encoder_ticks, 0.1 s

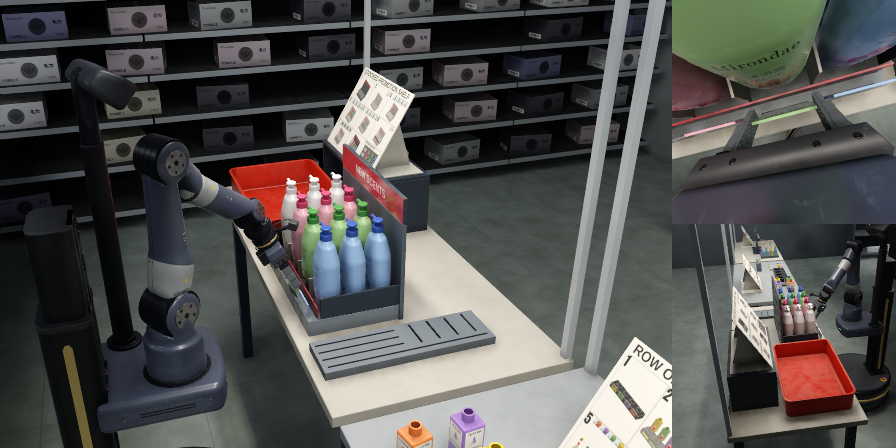R joints -35 9 117 -31 36 56, 393 152 870, 46 -5 -89, 2 -100 7, 79. Torso joints 372. Base. Camera 19 -1450 1799, 27 86 -43, 95 -30 -1
1646,2153,3380,1693,2463,2685,79,372,0,0,2048

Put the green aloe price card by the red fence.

1639,2157,3390,1668,2449,2715,67,372,0,0,2048
